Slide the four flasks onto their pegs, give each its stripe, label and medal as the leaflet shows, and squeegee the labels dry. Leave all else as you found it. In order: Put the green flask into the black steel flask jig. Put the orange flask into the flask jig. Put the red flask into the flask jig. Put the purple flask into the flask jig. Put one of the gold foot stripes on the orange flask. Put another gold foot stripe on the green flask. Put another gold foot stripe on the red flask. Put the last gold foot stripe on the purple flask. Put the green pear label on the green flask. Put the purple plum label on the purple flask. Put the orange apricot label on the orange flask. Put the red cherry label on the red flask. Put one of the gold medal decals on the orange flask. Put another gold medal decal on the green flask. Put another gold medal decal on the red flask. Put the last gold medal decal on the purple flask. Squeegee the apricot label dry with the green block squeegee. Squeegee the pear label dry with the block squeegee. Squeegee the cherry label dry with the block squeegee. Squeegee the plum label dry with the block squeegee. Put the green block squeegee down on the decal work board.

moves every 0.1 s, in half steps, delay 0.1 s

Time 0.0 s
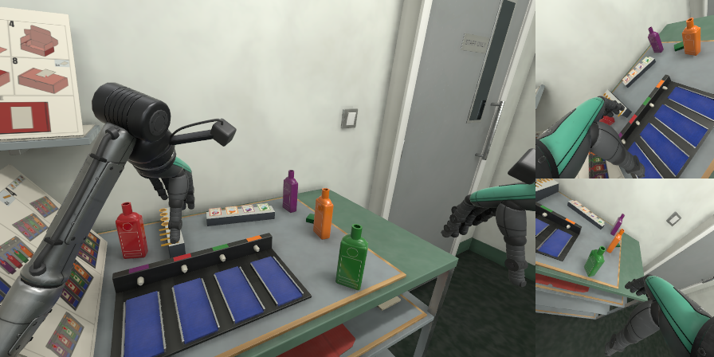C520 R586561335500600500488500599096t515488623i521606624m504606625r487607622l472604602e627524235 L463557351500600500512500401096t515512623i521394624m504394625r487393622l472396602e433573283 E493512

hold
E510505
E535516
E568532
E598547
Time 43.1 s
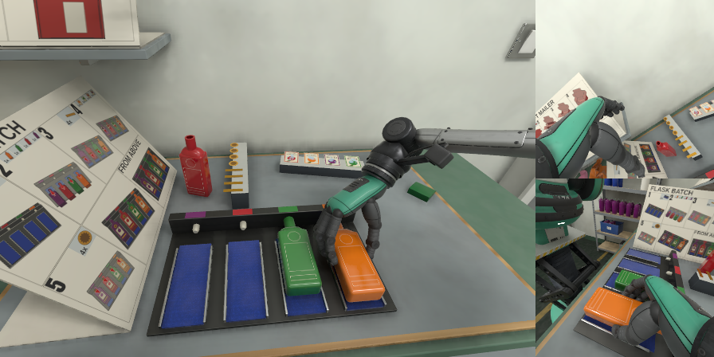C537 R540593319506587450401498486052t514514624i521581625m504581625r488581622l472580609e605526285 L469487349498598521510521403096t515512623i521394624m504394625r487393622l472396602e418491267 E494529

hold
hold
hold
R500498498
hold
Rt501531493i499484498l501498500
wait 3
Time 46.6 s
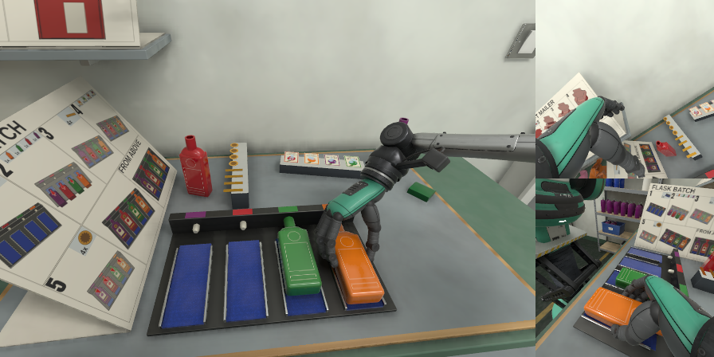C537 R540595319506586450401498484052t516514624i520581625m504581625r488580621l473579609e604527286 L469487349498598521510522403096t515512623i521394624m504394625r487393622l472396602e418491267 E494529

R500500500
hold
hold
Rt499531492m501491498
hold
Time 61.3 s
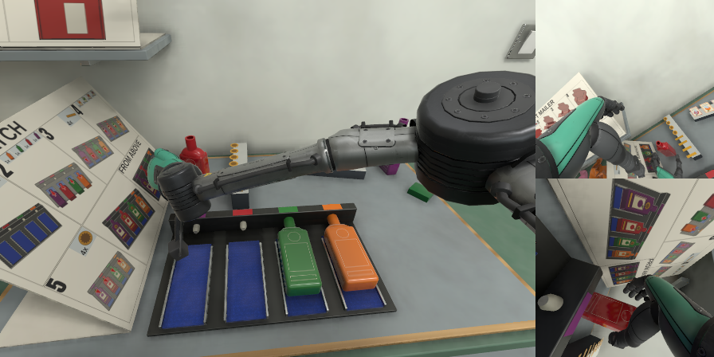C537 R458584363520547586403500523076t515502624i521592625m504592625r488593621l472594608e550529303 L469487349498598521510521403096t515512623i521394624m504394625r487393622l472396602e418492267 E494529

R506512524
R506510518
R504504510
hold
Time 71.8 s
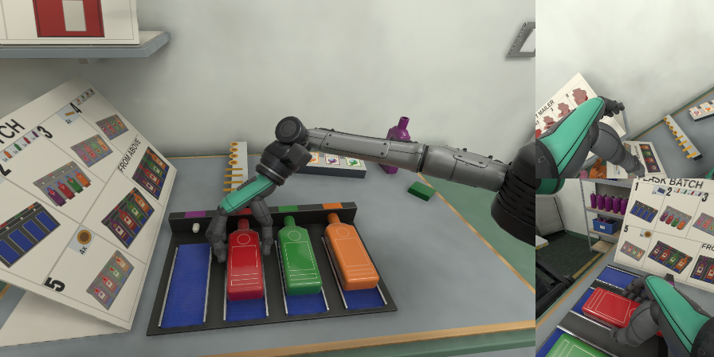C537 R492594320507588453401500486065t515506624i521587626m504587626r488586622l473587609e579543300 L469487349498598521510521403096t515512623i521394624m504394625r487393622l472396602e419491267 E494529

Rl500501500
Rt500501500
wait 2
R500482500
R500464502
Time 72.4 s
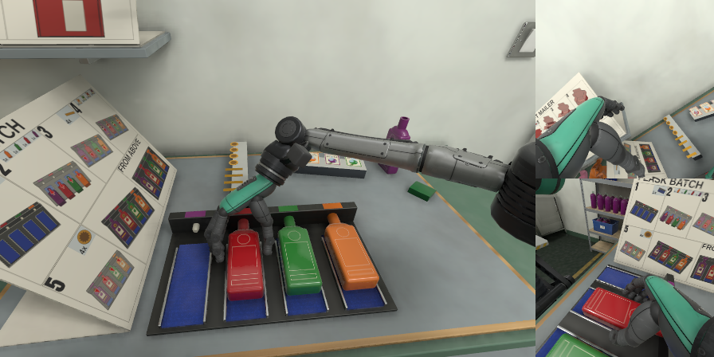C537 R492594320507588453401500486069t515505624i521589626m504589626r488589621l473590609e579543300 L469487349498598521510521403096t515512623i521394624m504394625r487393622l472396602e419491267 E494529

R500450502500502500500
R504444504502502498500
R516444514508506494500e512462496
R528452526514512490500e520456492
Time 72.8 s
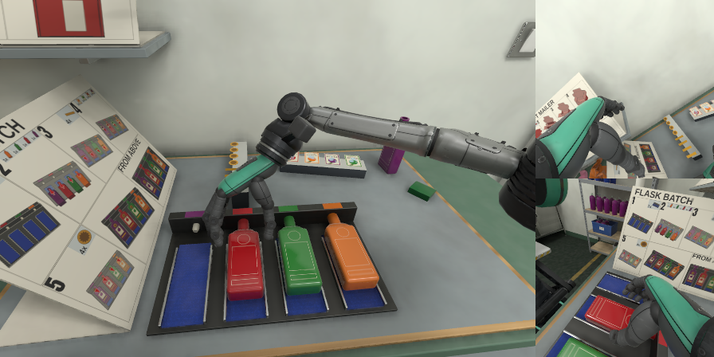C537 R493583321507589454401501487069t515505624i521589626m504589626r488589621l473590609e580539300 L469487349498598521510521403096t515512623i521394624m504394625r487393622l472396602e419491267 E494529

R535468537518516486500
R541484543520518484500
R541490545520518484500
R539490545520516486500
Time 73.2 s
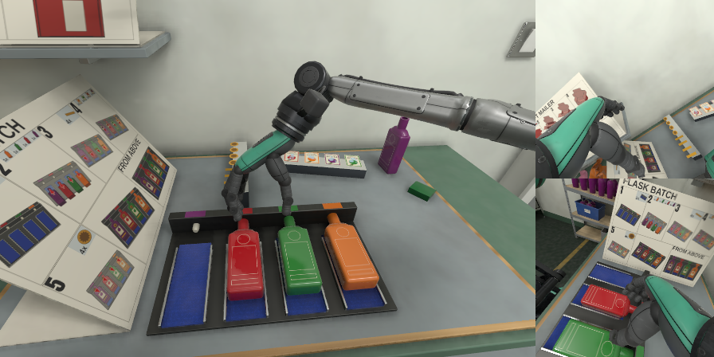C537 R501577330512593466401513500069t515505624i521588626m504589626r488589621l473590609e584531298 L469487349498598521510521403096t515512623i521394624m504394625r487393622l472396602e419491267 E494529

R537490545520516484500
R539490545522518484500e514470488
R539490545522518484500
R539488545522518484500
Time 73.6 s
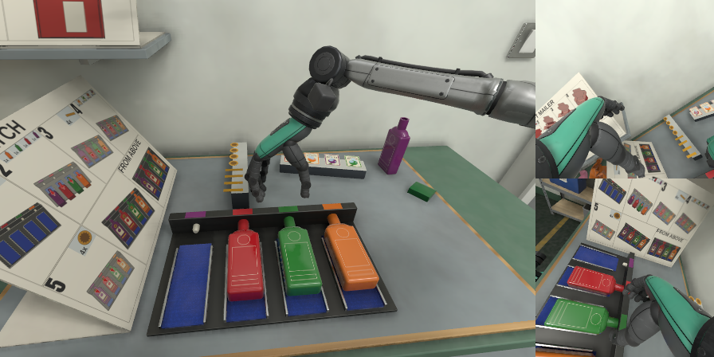C537 R510576341519596478404523516069t515505624i521588626m504589626r488589621l473590609e588526296 L469487349498598521510521403096t515512623i521394624m504394625r487393622l472396602e419492267 E494529

R539492547522518484500
R539492549522516484500
R541492547520516484500
R541492545520518484500
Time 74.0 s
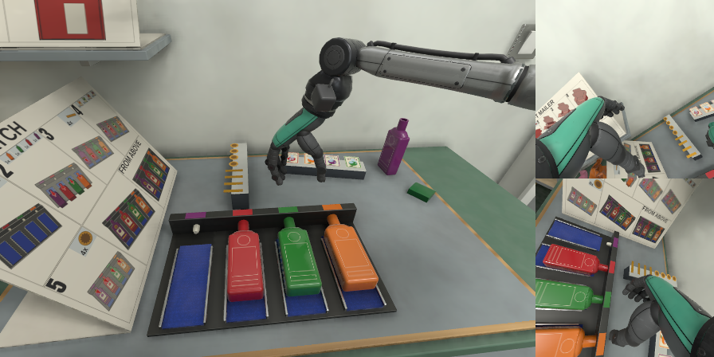C537 R519574351528595490410530532069t515505624i521588626m504589626r488589621l473590609e589522294 L469487349498598521510521403096t515512623i521394624m504394625r487393622l472396602e418492267 E494529

R539492543522518484500e504478490
R539492541522516484500
R537490543522516484500
R539490545522518484500
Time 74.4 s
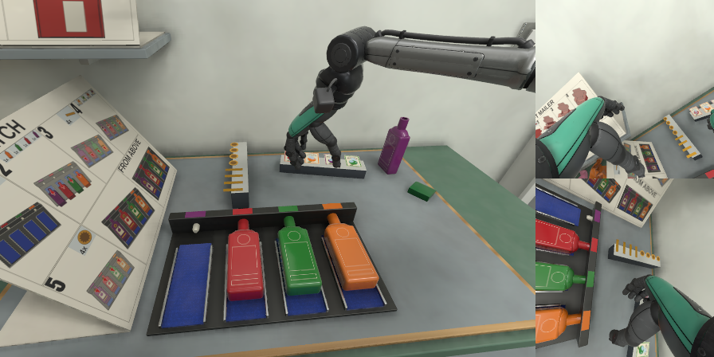C537 R529572361539592501420533549069t515505624i521588626m504589626r488589621l473590609e590518292 L469487349498598521510521403096t515512623i521394624m504394625r487393622l472396602e419492267 E494529

R539492545522518484500
R539494545522518484500
R537492545522516484500
R537492545520516484500e488490502
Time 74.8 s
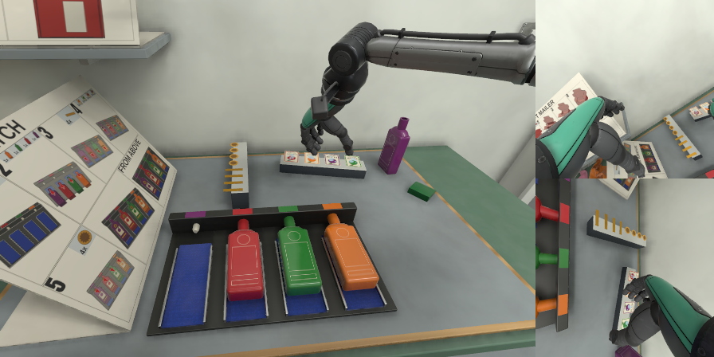C537 R538570371550586509431533565069t515505624i521588626m504589626r488589621l473590609e589516292 L469487349498598521510521403096t515512623i521394624m504394625r487393622l472396602e419491267 E494529

R537494545520518484500e486490502
R537496545522518484500e486494504
R539494545522516484500e486494504
R539492545522516484500
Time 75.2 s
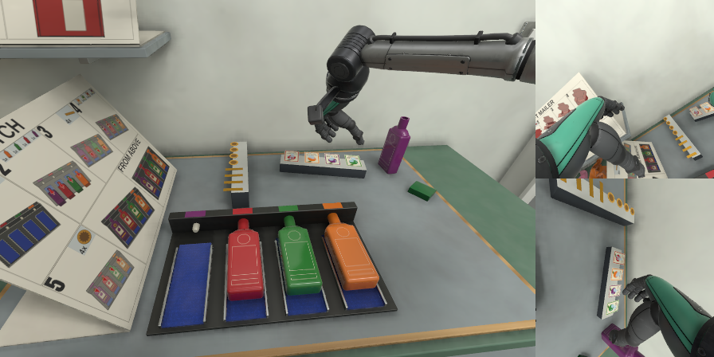C537 R547569381561578514445529578069t515505624i521588626m504589626r488589621l473590609e586514293 L469487349498598521510521403096t515512623i521394624m504394625r487393622l472396602e419491267 E494529

R541492545522518484500
R541496545522518484500
R541502543522516484500
R541510537520516484500
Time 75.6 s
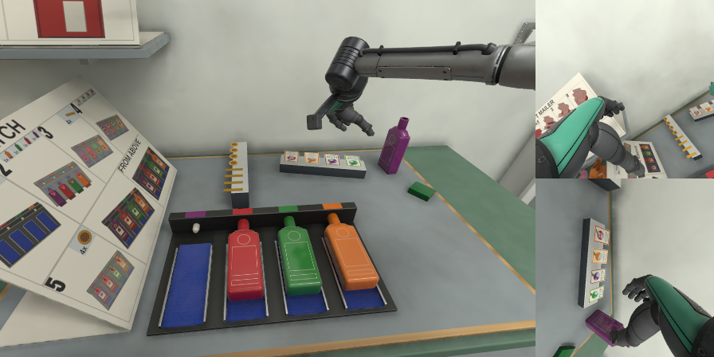C537 R557567391572568517459521589069t515505624i521588626m504589626r488589621l473590609e582514295 L469487349498598521510521403096t515512623i521394624m504394625r487393622l472396602e419491267 E494529

R544520529520518484500
R544530523520516484500e494532512 Le500502500
R542538515520514486500e502536510
R542542511518514488500e506542508
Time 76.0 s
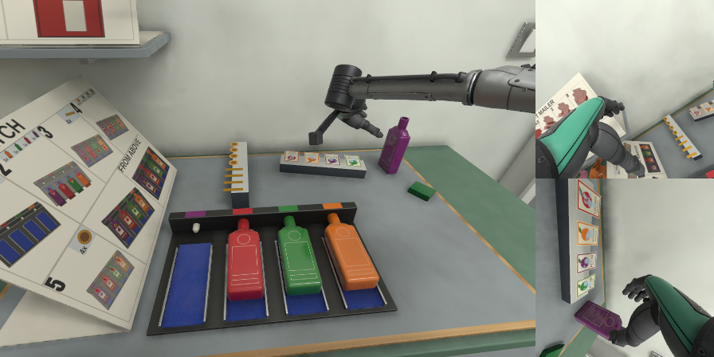C537 R566572397581556516473512595069t515505624i521588626m504589626r488589621l473590609e579519297 L469487349498598521510522403096t515512623i521394624m504394625r487393622l472396602e419491267 E494529

R536536509516512488500e502538508
R532530505514510490500
R524528502510508492500
R518518502508506494500
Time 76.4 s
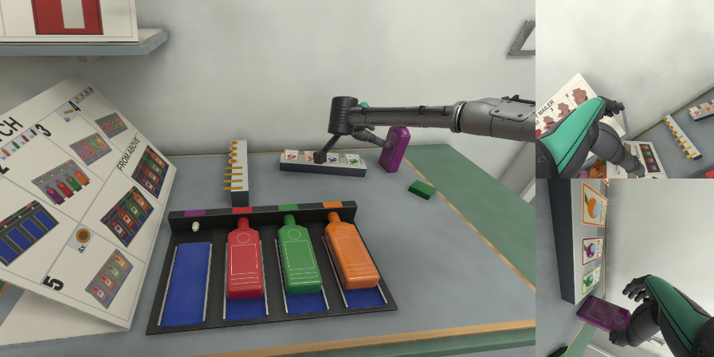C537 R574579398586548515482502598069t515505624i521588626m504589626r488589621l473590609e580526299 L469486348498598521510521403096t515512623i521394624m504394625r487393622l472396602e419491267 E494529

R510512500504504496500
hold
hold
hold
R508504502t500497500i500503500m500503500r500503500l500503499
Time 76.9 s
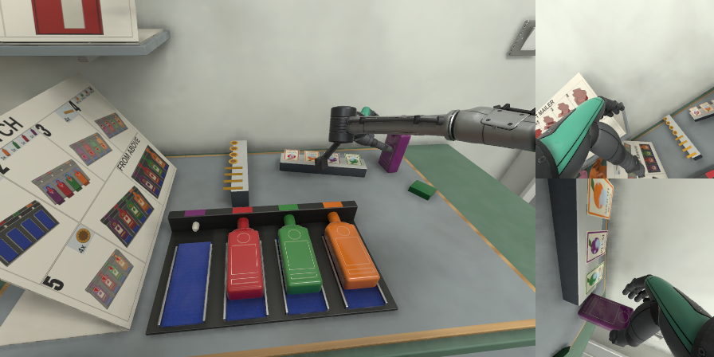C537 R576580399588546514484500599069t515505624i521588626m504589626r488589621l473590609e579528299 L469486348498598521510521403096t515512623i521394624m504394625r487393622l472396602e419491267 E494529

R518510504
R526516506
R530516507
R528516506
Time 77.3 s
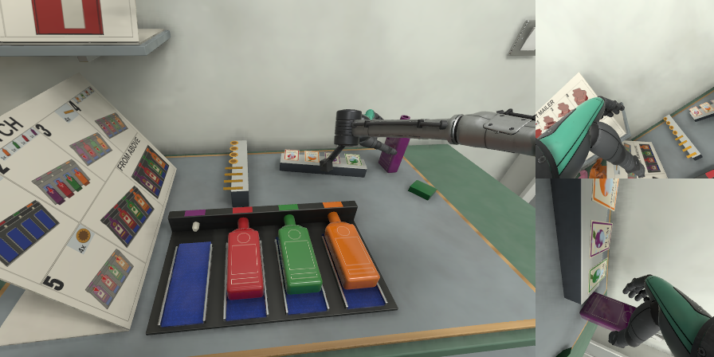C537 R580583400588546514484500599074t515503624i521591626m504591626r488591621l473593608e580529299 L469486348498598521510521403096t515512623i521394624m504394625r487393622l472396602e419491267 E494529

R524512504498498500500
R520510502
R516508502
R508504500
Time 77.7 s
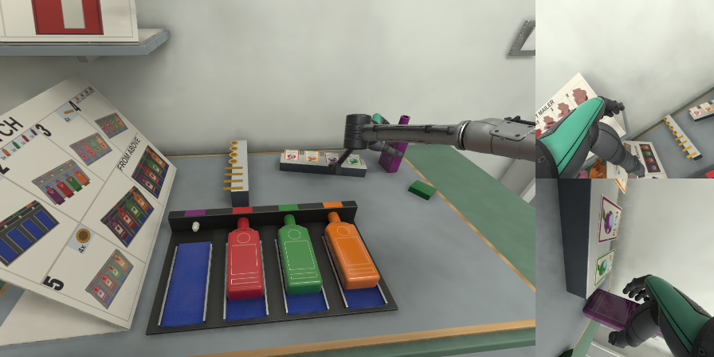C537 R585586401588546514483501599074t515502624i521591626m504592626r488591621l473593608e582531299 L469486348498598521510521403096t515512623i521394624m504394625r487393622l472396602e419491267 E494529

R502500500
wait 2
Rt500502500i500498500m500497500r500497500l500498501
Rt500505500i500496500m500495500r500495500l500496501
Ri500496500r500495500l500495501
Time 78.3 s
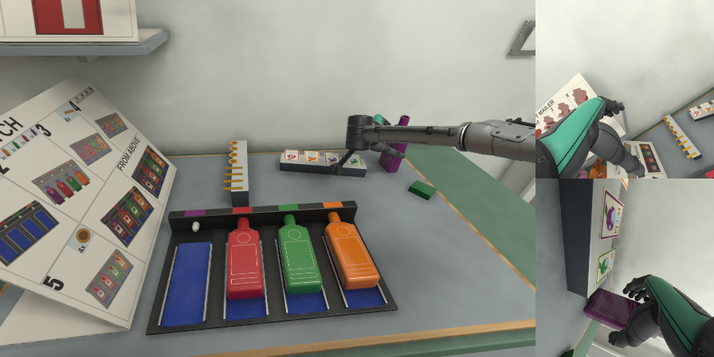C537 R586586401588546514483501599074t515503624i521591626m504591626r488591621l473593608e582532299 L469486348498598521510521403096t515512623i521394624m504394625r487393622l472396602e419491267 E494529

Rt500504500i500496500m500495500r500495500l500495501
Rt500504500i500496500m500495500r500495500l500494500
Rt500504500i500495500m500495500r500495500
Rt500504500i500495500m500495500r500495500l500496500
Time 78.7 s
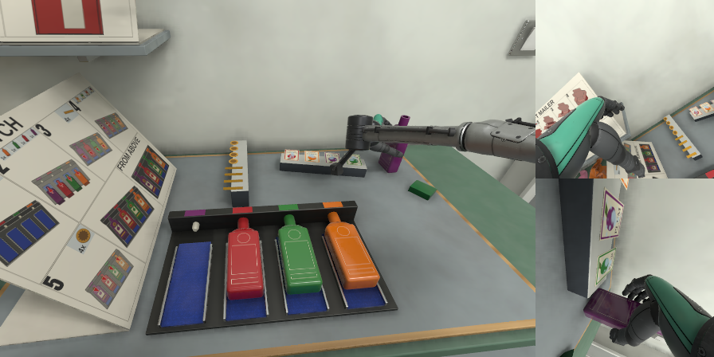C537 R586586401588546514483501599062t515508624i521586626m504585626r488584621l473586609e582532299 L469486348498598521510521403096t515512623i521394624m504394625r487393622l472396602e419491267 E494529

Rt500504500i500495500m500495500r500495500l499495500
Rt500504500i500495500m500499500r500495500
Rt500501500i500499500m500499500r499500500
Rt501512499i500495499m500497499r500499500
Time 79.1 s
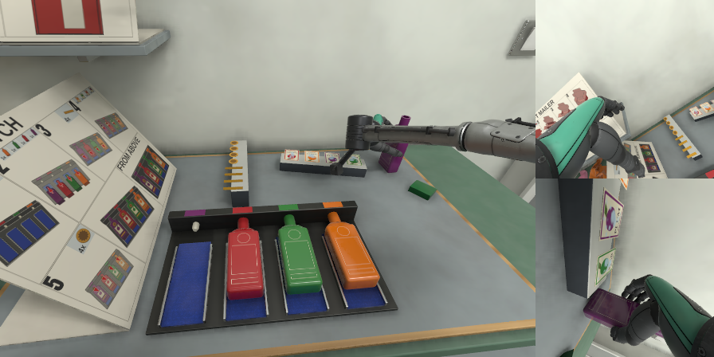C537 R586586401588546514483501599056t515510625i521581626m504581626r488580622l472579609e582532299 L469486348498598521510521403096t515512623i521394624m504394625r487393622l472396602e419491267 E494529

Rt501524496i500490498m500493498r500498500
Rt502532494i499485498m500491498r501496500l501498500
hold
Rt502532493i499483498m500489498r500495499
Rl500498500
hold
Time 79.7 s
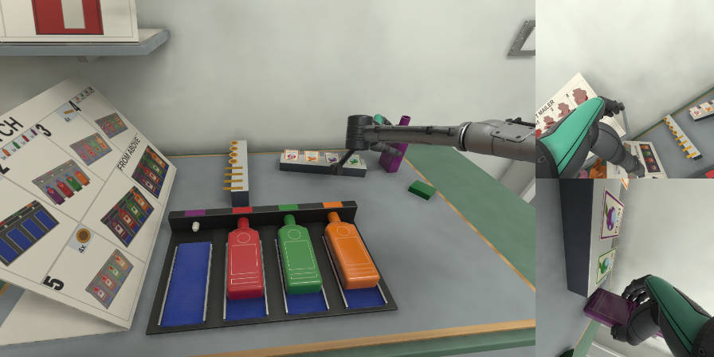C537 R586586401588546514483501599052t515512624i521580625m503579625r487579622l473578609e582532299 L469486348498598521510521403096t515512623i521394624m504394625r487393622l472396602e419491267 E494529

R500496500m501490498l500498500
R500482498
R502464498
R502446498
R498432498t499532493i500483497l500498500
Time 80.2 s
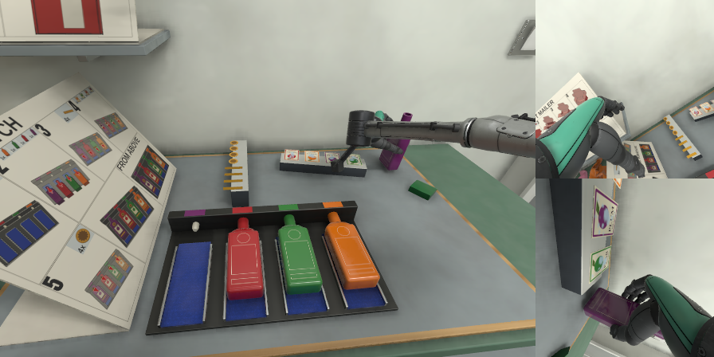C537 R586583400588546514483501599052t517513624i520580625m504579625r487579621l472578609e583530298 L469486348498598521510521403096t515512623i521394624m504394625r487393622l472396602e419491267 E494529

R496424496500500500500
R488424490498498502500
R472442474492492506500
R455462459486488512500t498532493r501496500l501498500e524464480
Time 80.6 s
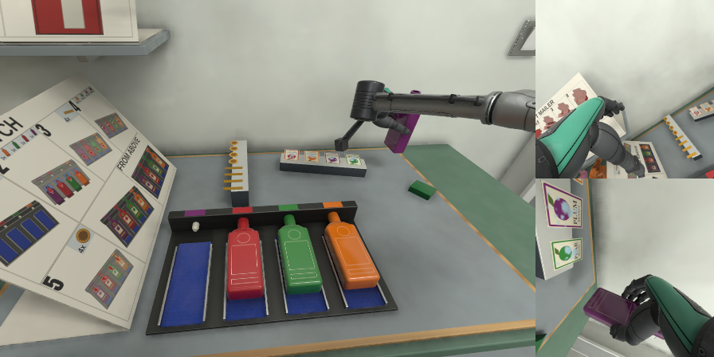C537 R585568400587547515483502598052t517512625i521580625m504579625r487579621l472577609e586524296 L469486348498598521510521403096t515512623i521394624m504394625r487393622l472396602e419491267 E494529

R443480453482486514500e518470482
R437488451480484514500e516478484
R437498449480484514500e516486486
R439498449480484514500e514490488
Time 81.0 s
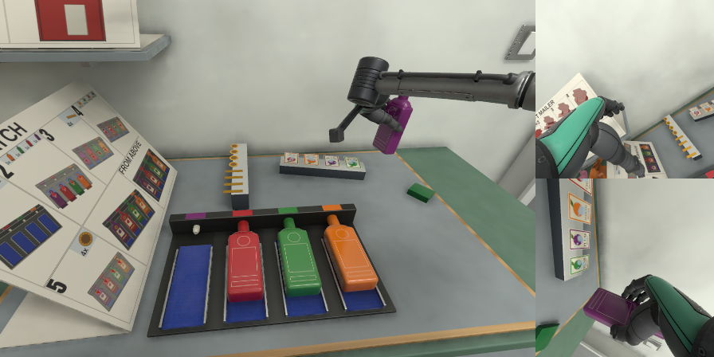C536 R573564391580557518471511595052t516512625i521580625m504579625r488579622l473577609e591519293 L469487349498598521510522403096t515512623i521394624m504394625r487393622l472396602e418492267 E494529

R441496447480484516500t497532493e514490488
R441496445480482516500e512492490
R441494445480484516500e508490492
R441496445480484514500
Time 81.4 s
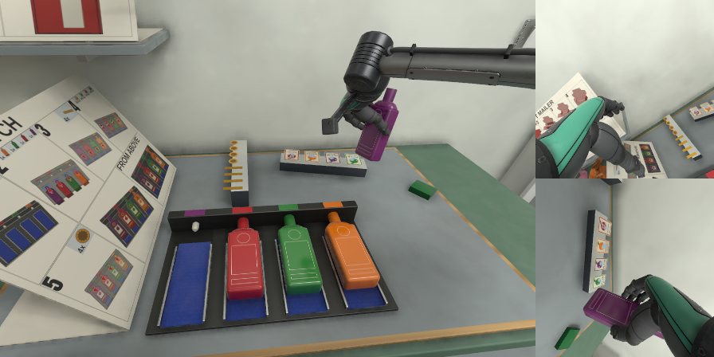C537 R560562379571568519457520588052t516512625i521580625m504579625r488579622l473577609e594515288 L469486348498598521510521403096t515512623i521394624m504394625r487393622l472396602e419491267 E494529

R441496447480484514500
R441500447478484516500
R439496449478484516500
R439496449480484514500
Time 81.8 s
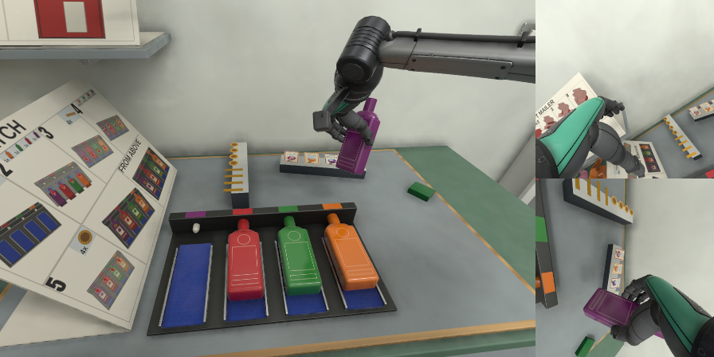C537 R546563368561577516444528578052t515512625i521579625m504579625r488579622l473577609e595515288 L469487349498598521510521403096t515512623i521394624m504394625r487393622l472396602e419492267 E494529

R437496449480484514500e492494502
R437496449480484516500e490494504
R439496449480484516500e492498504
R441496449480482516500
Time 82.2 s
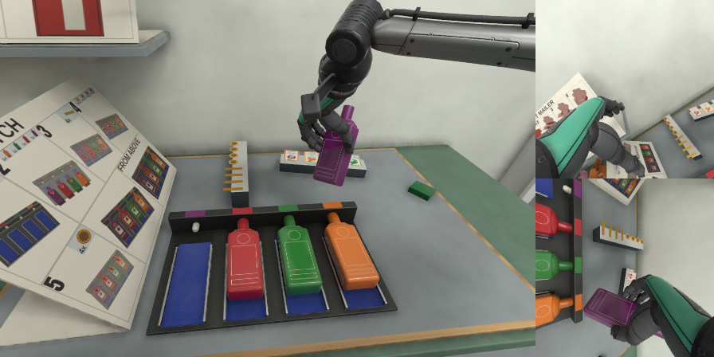C537 R532562357551585511432532566052t515512625i521579625m504579625r488579622l473577609e594514289 L469487349498598521510521403096t515512623i521394624m504394625r487393622l472396602e419491267 E494529

R443498449480482514500
R443496451480484514500
R441496451480484516500
R439496449480484516500
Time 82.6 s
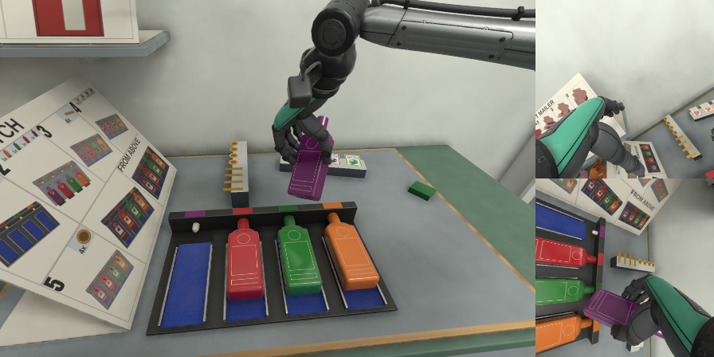C537 R519562346540591504421533551052t515512625i521579625m504579625r488579622l473577609e592515290 L469486349498598521510521403096t515512623i521394624m504394625r487393622l472396602e419491267 E494529

R437498449480484516500e480504512
R437500451480482516500e478508514
R441504453480482516500e478510514
R445510455478482516500
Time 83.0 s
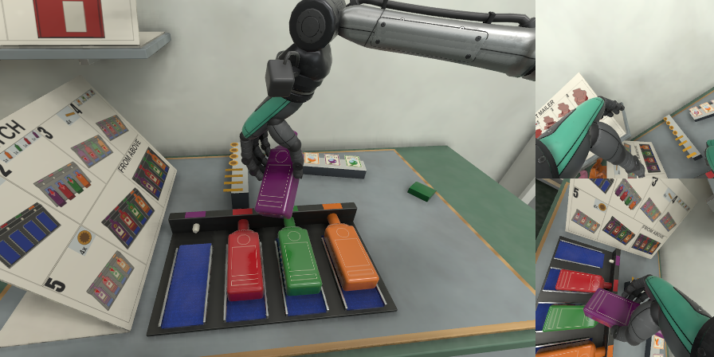C537 R505562335529596495411529536052t515512625i521579625m504579625r488579622l473578609e587517293 L469487349498598521510522403096t515512623i521394624m504394625r487393622l472396602e419491267 E494529

R447510461478482516500
R447516461478482516500
R447520463480482516500
R447524467480482516500
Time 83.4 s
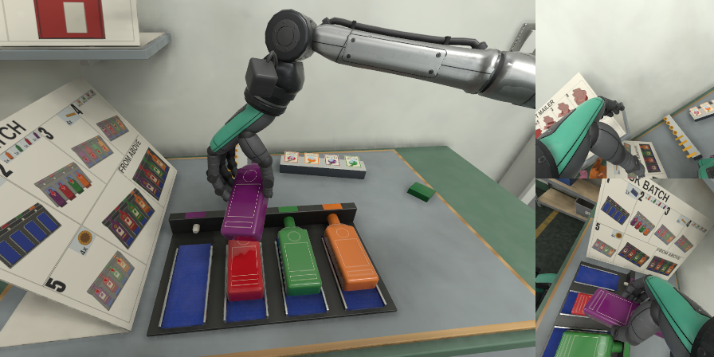C537 R492565326520596482404523518052t515512625i521579625m504579625r488579622l473578609e582522297 L469487349498598521510521403096t515512623i521394624m504394625r487393622l472396602e418492267 E494529

R449526469478482516500
R448524471478482516500e464536515
R450526473478482516500e464536513
R452528471480482516500e462542511
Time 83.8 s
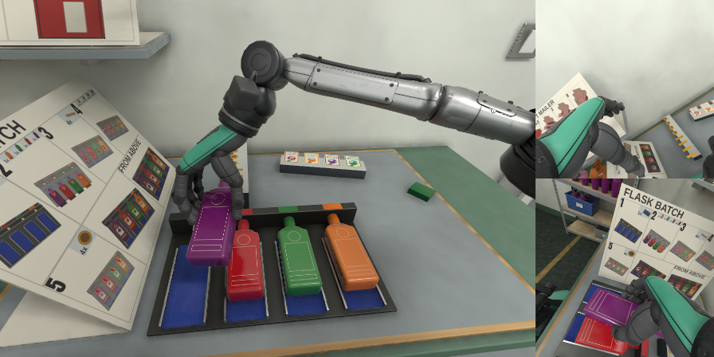C537 R480570318512594469401513502052t515512624i521579625m504579625r488579622l473578609e575530301 L469487349498598521510522403096t515512623i521394624m504394625r487393622l472396602e419491267 E494529

R454534471482484516500e464546507
R458542473484486514500e466546505
R472552484488492508500e476542502
R486554494494496504500i501484498l499498500e486534500
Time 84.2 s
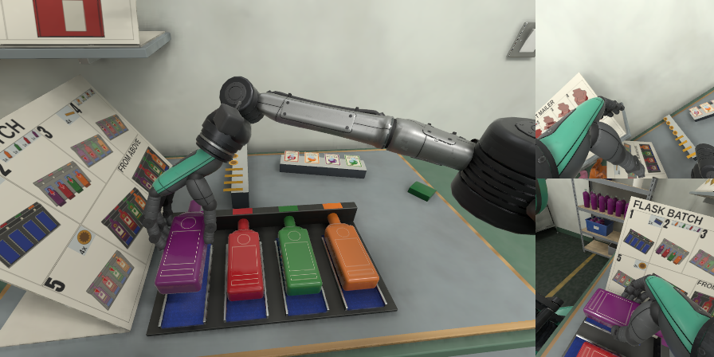C537 R470578312506590457401501488052t514512624i521579625m504579625r488579622l473578609e566539303 L469486349498598521510521403096t515512623i521394624m504394625r487393622l472396602e419491267 E494529

R496546498e496524498
R500540498e500520498
R502528498e500512498
R500522498e500510498
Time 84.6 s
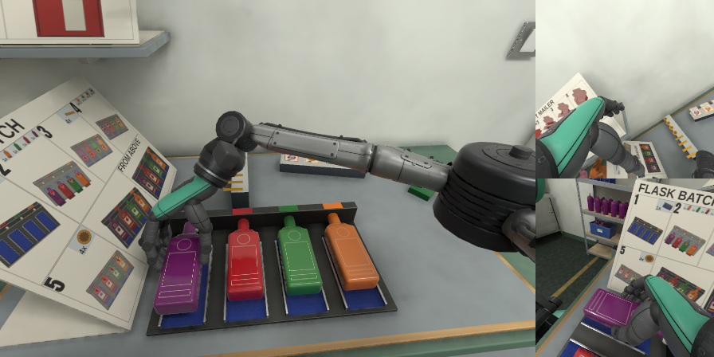C537 R468589311505589455401499486052t514512624i522579626m504579625r488579622l472578609e564546303 L469487349498598521510521403096t515512623i521394624m504394625r487393622l472396602e419491267 E494529

R500512500e500506500
Re500502500
hold
hold
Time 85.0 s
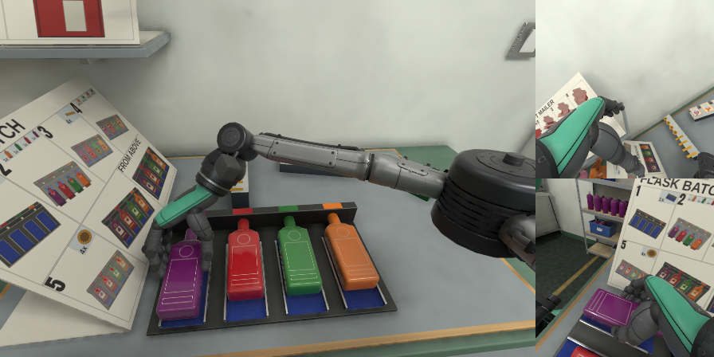C537 R468592311505589455401499486052t514512624i522579626m504579625r488579622l472578609e564547302 L469487349498598521510521403096t515512623i521394624m504394625r487393622l472396602e419491267 E494529

hold
R502500500
R504500502498500500500t500532493m500491499r500495499l500496500
R504502502
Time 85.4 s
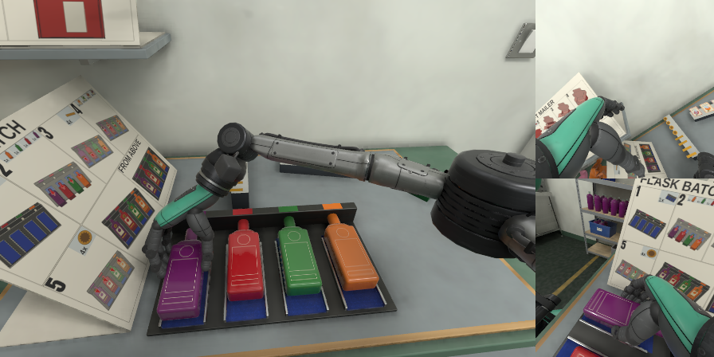C537 R468592311505589455401499486052t514512624i522579626m504579625r488579622l472578609e564547303 L469487349498598521510521403096t515512623i521394624m504394625r487393622l472396602e419492267 E494529

R502504500
R502504500
R502504500
hold
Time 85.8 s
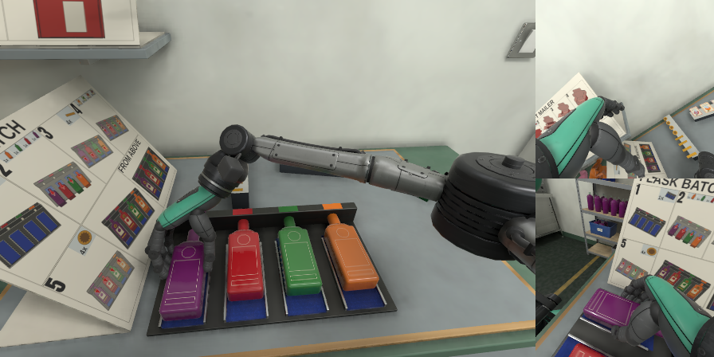C537 R469593311505589454401499486052t514512624i522579626m504579626r488579622l472578609e565548302 L469487349498598521510521403096t515512623i521394624m504394625r487393622l472396602e419492267 E494529

R500502500
hold
hold
hold
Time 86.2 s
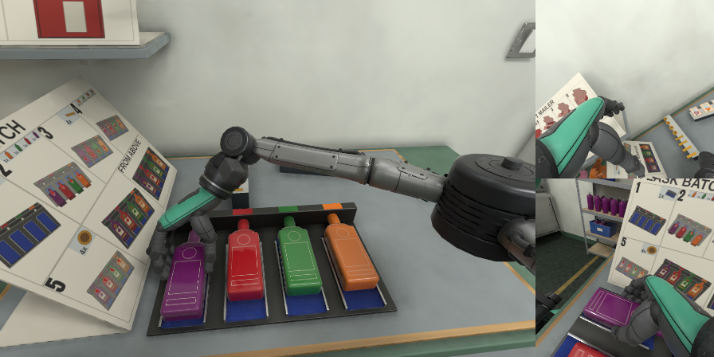C537 R469594312505589454401499486052t514512624i522579626m504579626r488579622l472578609e565548302 L469487349498598521510521403096t515512623i521394624m504394625r487393622l472396602e419492267 E494529

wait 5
R500498500
R500498506
R500498510
R498498508
R498498508t501532493i499484497m500491498
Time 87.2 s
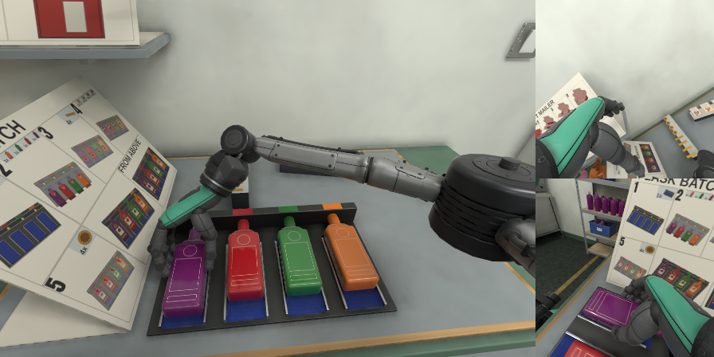C537 R469594313505589454401499486052t514512624i522579626m504579626r488579622l472578609e564548302 L469487349498598521510521403096t515512623i521394624m504394625r487393622l472396602e419492267 E494529

R500496508
R500496508
R500498508
R500498510
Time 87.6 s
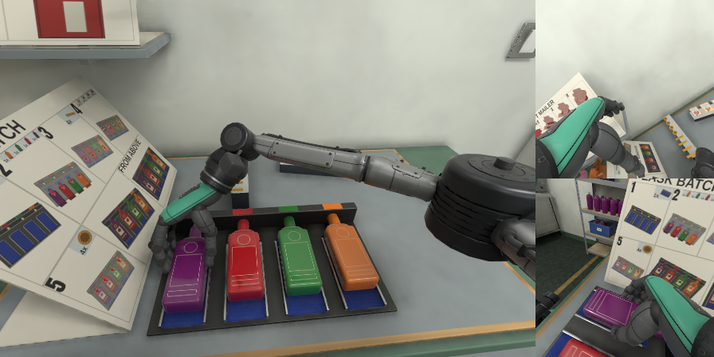C537 R469594315505589454401499486052t515512625i521579625m504579626r488579622l472577609e563549303 L469487349498598521510521403096t515512623i521394624m504394625r487393622l472396602e419492267 E494529

R500498508
R500498508
R500496508
R500496508
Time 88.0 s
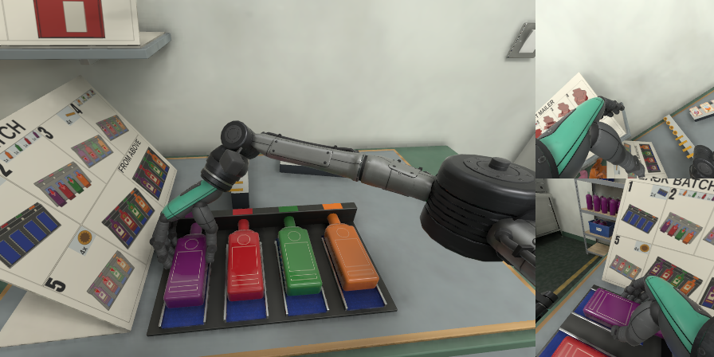C537 R469594317505589454401499486052t514512625i521579625m504579626r488579622l472577609e562549303 L469487349498598521510521403096t515512623i521394624m504394625r487393622l472396602e419492267 E494529

R500498506
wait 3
Rt500518497i500491499m500495499r500498500l501498500
Rt500502500i500499500m500499500r500499500l500499500
Rt500499500i500501500m500501500r500501500l500501500
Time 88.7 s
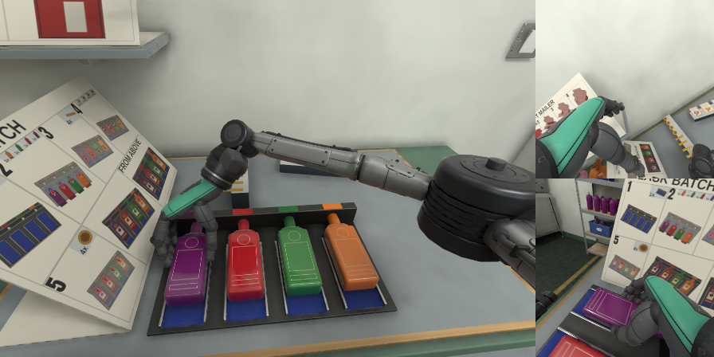C537 R469594317506588454401499486053t515511624i521579625m504579626r488579622l472577609e561549303 L469487349498598521510521403096t515512623i521394624m504394625r487393622l472396602e419492267 E494529

Rt500499500i500502500m500502500r500502500l499502500
Rt500499500i500502500m500502500r500503500l500503500
Rt500498500i500503500m500503500r500503500l500503500
Rt500493500i500507500m500507500r500507500l500510500
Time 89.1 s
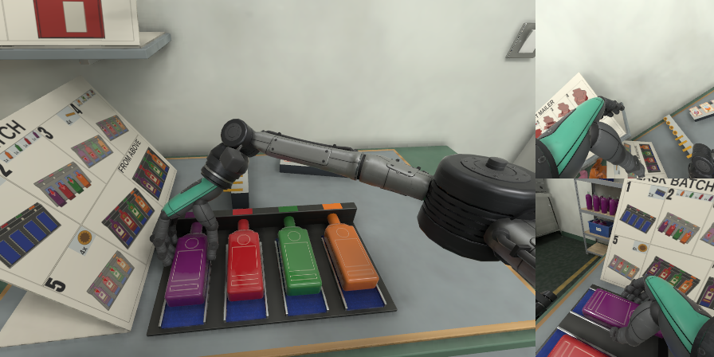C537 R469594318505589454401499486058t515509625i521582625m504581626r488581622l472580609e561549303 L469487349498598521510521403096t515512623i521394624m504394625r487393622l472396602e419492267 E494529

R500500500t500495500r500507500l500510500
Rt500497500i500504500
hold
Rt500501500
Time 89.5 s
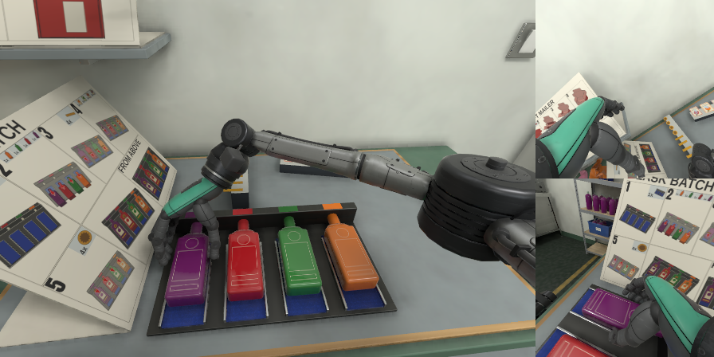C537 R469594318505589454401499486069t515504625i521588626m504588626r488588622l472591609e561549303 L469487349498598521510521403096t515512623i521394624m504394625r487393622l472396602e419492267 E494529

hold
Rm500500499
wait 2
R500496500 L500494498e502504506
R500482500e494518490 L502480496e506508518
R500464498e488524480 L502466496e510502524
R500452498e482510474 L500452494502500500500e516490522
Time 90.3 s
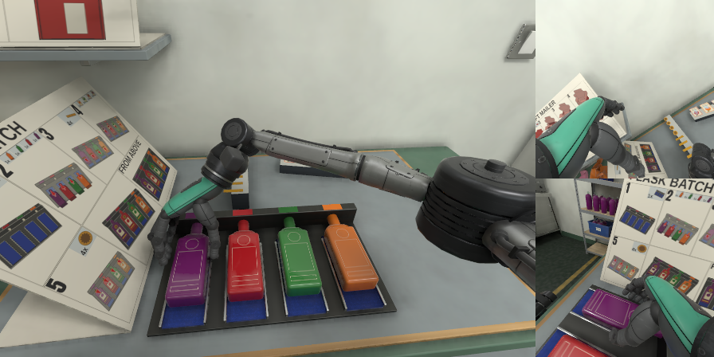C536 R469593318505589454401499486068t515505625i521588626m504588625r488588622l472591609e560551302 L469486349498598521510522403096t515512623i521394624m504394625r487393622l472396602e419494269 E494529

R500446498502500498500e478498476 L500444494e522484520
R500452498e478492478 L500450498e524480516
R500462500e480484480 L500462502e518480510
R500466502e482480480 L500468504e514480508
